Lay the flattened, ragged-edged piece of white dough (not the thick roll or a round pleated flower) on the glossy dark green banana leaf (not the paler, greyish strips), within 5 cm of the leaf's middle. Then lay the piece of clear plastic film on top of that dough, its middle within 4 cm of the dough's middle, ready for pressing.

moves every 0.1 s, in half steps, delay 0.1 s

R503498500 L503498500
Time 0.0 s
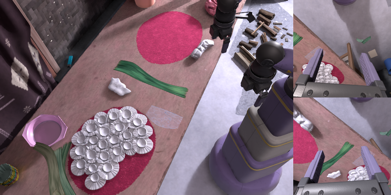C558 R554677416500600500531500405068e593607449 L567669353500600500531500405068e618625330

R496498499502492504500
R484498497504480508500
R471498497505466512500 L503500497
R459496497509452518500
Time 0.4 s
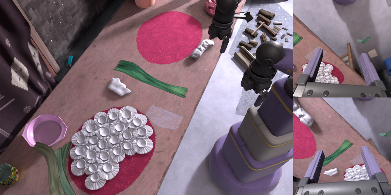C558 R550677416494600502544504410068e591607448 L567669353500600500531500405068e618625330

R449496496513442522500
R444494495518434525500
R440494494521430525500
R439494495525430523500
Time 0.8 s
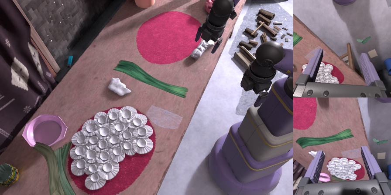C558 R535676415473596508582527449068e586607447 L567669353500600500531500405068e618625330

R439494495530432523500
R439492495535432524500
R440492494539434522500
R440492494541436519500
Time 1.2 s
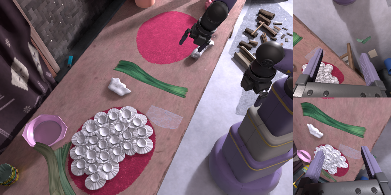C558 R521675415452587514588547505068e580607443 L567669353500600500531500405068e618625330

R439492495544438519500
R437492494547440519500
R440492494553444518500
R441490492556446518500
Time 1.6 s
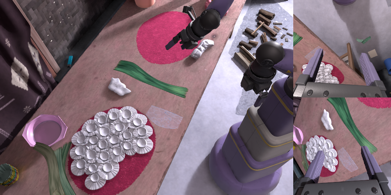C558 R506674414435573519567545559068e574608437 L567669353500600500531500405068e618625330

R440490494557448516500
R441490495558452515500
R448490493555460512500
R458492494551468511500
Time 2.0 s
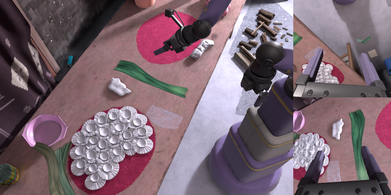C558 R494673413423559522541521589068e568609428 L567669353500600500531500405068e618625330

R467492496539474509500
R477494496529482506500
R488496498517490504500
hold
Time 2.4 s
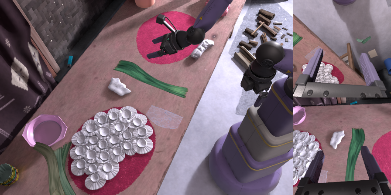C558 R488672413417550523527500596068e565610420 L567669353500600500531500405068e618625330

R504496498502500501500
hold
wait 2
R506496500
R508496499
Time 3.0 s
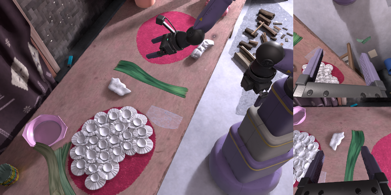C558 R488672412416550523526500596068e565610420 L567669353500600500531500405068e618625330

R508496499
R505496497
hold
hold
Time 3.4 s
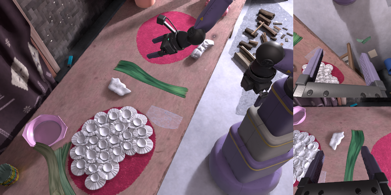C558 R489672412416550523527500596068e565610421 L567669353500600500531500405068e618625330

hold
hold
L503502500
L503504500
Re497504510 L504506498e497510500
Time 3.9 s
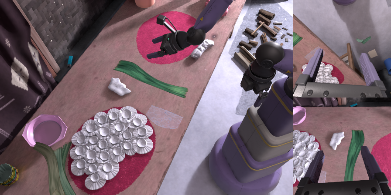C558 R489672412416550523527500596068e565610421 L567669353500600500531500405068e618625331

L504508498e496514499
R503494500e497508513 L503510500e494514500
R503494500e497508513 L501514498e496514502
Re497510513 L503516497e496516502
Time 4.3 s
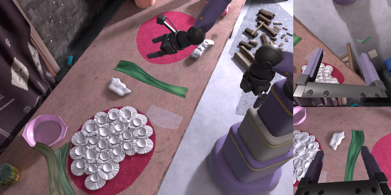C558 R489671412416550523527500596068e565612425 L567672353500600500531500405068e618629331

Re497510513 L504518498e496518499
Re498512514 L504520498e496520499
Re497514516 L503522500e496524502
Re497514516 L503524500e496526502
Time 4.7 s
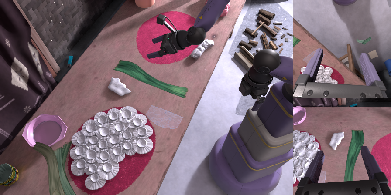C558 R489671412416550523527500596068e565614429 L567677353500600500531500405068e618633330

R503496500e497516516 L504526498e496526499
Re497516516 L503528497e496528499
Re496518515 L501530498e494532500
Re496520515 L503532500e496534502
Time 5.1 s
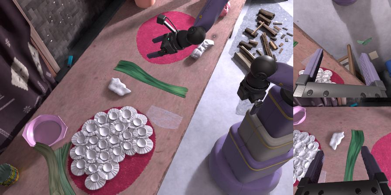C558 R489671412416550523526500596068e564618433 L567684353500600500531500405068e618640330

Re496520515 L503534500e496536502
Re496520515 L503534497e497536500
Re496522515 L503536497e496538499
Re496522515 L503538500e496540499
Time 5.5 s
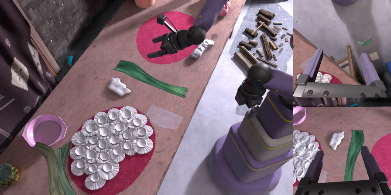C558 R489671412416550523527500596068e564622437 L567693353500600500531500405068e618648330

Re496524515 L503540500e496540502
Re495524512 L504540498e496540502
Re495524512 L504540498e497540500
Re497524510 L503542500e496540499
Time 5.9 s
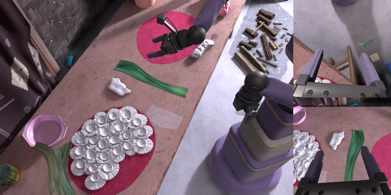C558 R489671412416550523527500596068e563627441 L567701353500600500531500405068e618657330

Re495524509 L501544498e494540500
Re495524509 L501544498e496540502
Re495524509 L503544500e497540500
Re496524507 L504542498e497540500
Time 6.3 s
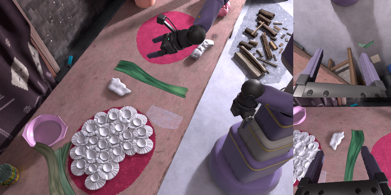C558 R489671412416550523526500596068e563632443 L567711353500600500531500405068e618666330

Re495526506 L503538497e497540500
Re495526506 L503538500e494540500
Re495526506 L503540500e494540500
Re496526505 L503540497e497540500
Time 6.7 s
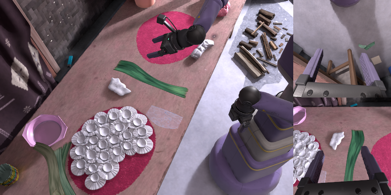C558 R489671412416550523526500596068e562638445 L567720353500600500531500405068e618675330

Re495526503 L503538497e497540500
Re495526503 L503538500e494540500
Re495528503 L503540500e494540500
Re493528502 L503538500e494540500
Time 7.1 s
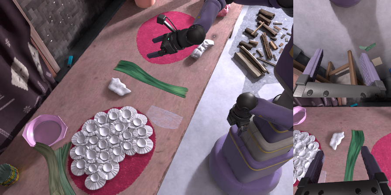C558 R489671412416550523526500596068e561643447 L567730353500600500531500405068e618684330

Re493528502 L503536500e494540500
Re493528502 L501538498e496540502
Re493528499 L501540498e497540500
Re493528499 L504540498e496540499
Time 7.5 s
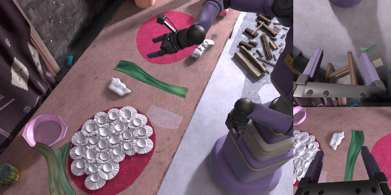C558 R489671412416550523526500596068e560649448 L567738353500600500531500405068e618693330

Re493528499 L503538497e496540499
Re491528498 L501538498e494540500
Re491530498 L503538500e494540500
Re490530497 L503538500e496540502
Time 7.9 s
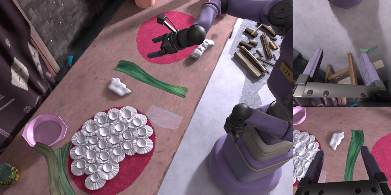C558 R489671412416550523526500596068e559655448 L567747353500600500531500405068e618702330

Re490530497 L501536498e496540502
Re490530497 L501534498e494540500
Re488530495 L503532500e496540499
Re490532494 L503532500e496540499
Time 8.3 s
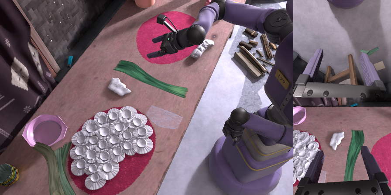C558 R489671412416550523526500596068e557661447 L567755353500600500531500405068e618711330

Re488530493 L501530498e494538500
Re490524494 L501528498e494532500
Re490520494 L503526500e497528500
R501500498e491520495 L503524500e497524500
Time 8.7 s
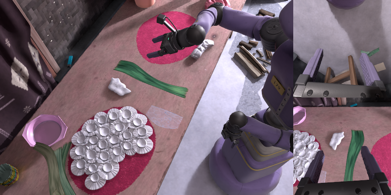C558 R489671412416550523526500596068e555667447 L567762353500600500531500405068e618719329

Re492518494 L503522500e497522500
Re492516494 L501520498e496520499
Re492516494 L501518498e496518499
R504500498e494514495 L503516500e496516502
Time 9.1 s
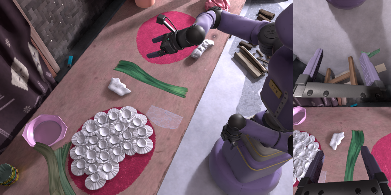C558 R489671412416550523526500596068e554670446 L567766353500600500531500405068e618723329

Re495510496 L503512500e497514500
L501510498e497512500
R503500500 L501508498e497510500
L503506500e497506500
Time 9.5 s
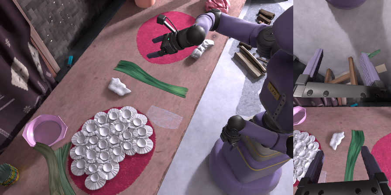C558 R489671412416550523526500596068e553672445 L567768353500600500531500405068e618726329

Le497504500
L501502498
hold
hold
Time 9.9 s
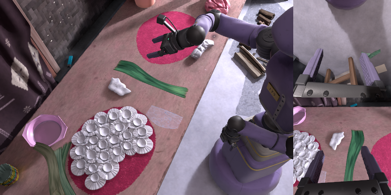C558 R489671412416550523527500596068e553672445 L567769353500600500531500405068e618727329

hold
R485500496500504497500
R467498493498508496500
R448498490498512496500
R434498489498516496500
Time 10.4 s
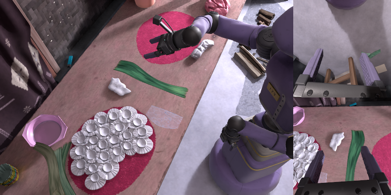C558 R483671412419552526531500595068e548673439 L567769353500600500531500405068e618727329

R421498486497520497500
R413498485498522499500
R421496486501520498500
R437496489501516498500
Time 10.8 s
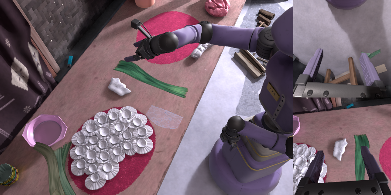C558 R465672409426556537545500589068e539669421 L567769353500600500531500405068e618727329

R455496491500512500500
R471496494500508503500 L503498500
R487496497500504503500
hold
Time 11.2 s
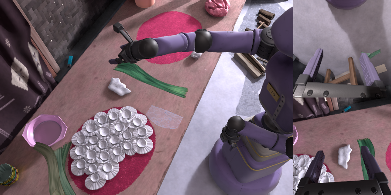C558 R455672408429556543552500585068e537664409 L567769353500600500531500405068e618727329

R504496498
hold
hold
hold
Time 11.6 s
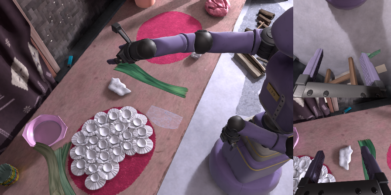C558 R454671408429556543552500585068e537664409 L567769353500600500531500405068e618727329

hold
R507500501
hold
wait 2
R507502498 L503502500
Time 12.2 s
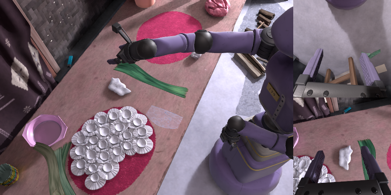C558 R454672408429556543552500585068e537664410 L567769353500600500531500405068e618727329

R505512497e496512492 L503512500e496512499
R504524498e495528491 L503524500e496526499
R504536498e494542495 L501534498e494536500
R506546500e494550498 L501544498e496540499
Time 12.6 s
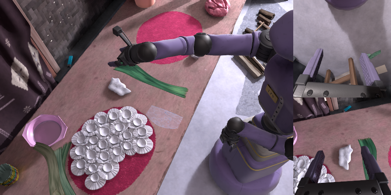C558 R454677408429556543552500585068e536670410 L567774353500600500531500405068e618731329

R504550501501500498500e493554499 L503550500e496540499
R504544498e494548498 L503544500e496540499
R504540498e494544498 L503538500e494540500
R506538500e493544499 L503538500e494540500
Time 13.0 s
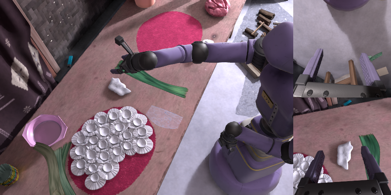C558 R454688408430556543552499585068e535681411 L567784353500600500531500405068e618740329

R504538501e493546499 L503540500e494540500
R504538501e493544499 L501538498e494540500
R504538498e493544499 L501536498e493540499
R504536498e491544498 L503538500501500498500e493540499
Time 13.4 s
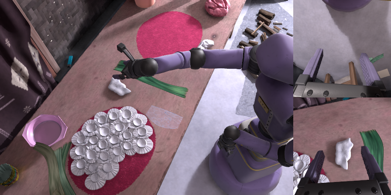C558 R454697408430556543552499585068e533692412 L567793353500600500531500405068e618749329

R506536500e493546499 L503540500e494540500
R506536500e493544499 L501536498e496540499
R503538500e491544498 L501536498e496540499
R503538500e491544498 L501538498e496540499
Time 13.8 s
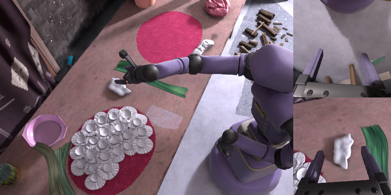C558 R454705408430556543552499585068e532702413 L567802353501600500531500405068e617758329

R506534500e493544499 L501538498499500502500e496540499
R506530500e493542499 L501534498e496540499
R506524500e491538498 L500526500e493540499
R506514500499500502500e493526496 L500516500e493530499
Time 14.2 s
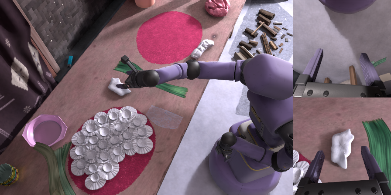C558 R455713408430556543552499585068e530711414 L567809353501600500531500405068e617767328

R504502498
hold
hold
hold
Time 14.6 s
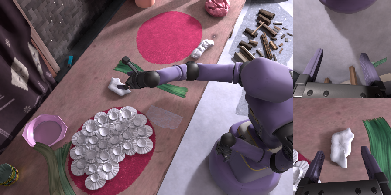C558 R455713408429556543552500585068e530713415 L567810353500600500531500405068e617769328

R503500500
hold
Re500486506
Re503470515
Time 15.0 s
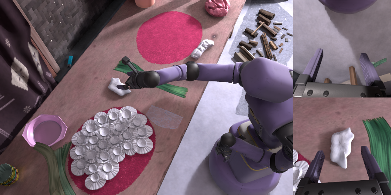C558 R455713408429556543552500585068e530711416 L567810353501600500531500405068e617769328

Re503464515
Re502466510
R504498498500500500500e503466505
R504498498e505464504
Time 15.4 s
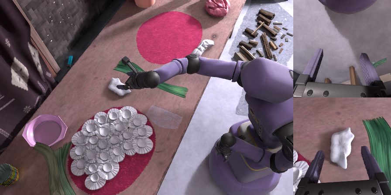C558 R455713408429556543552500585068e531704419 L567810353501600500531500405068e617768328

Re506460505
Re506462500 Le494504500
Re507466495
Re508466494
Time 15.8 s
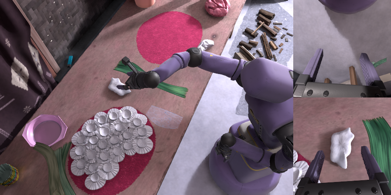C558 R455713408429556543552500585068e533695421 L567810353500600500531500405068e617768328

Re506468490
Re507466485
Re508462481
Re505472481
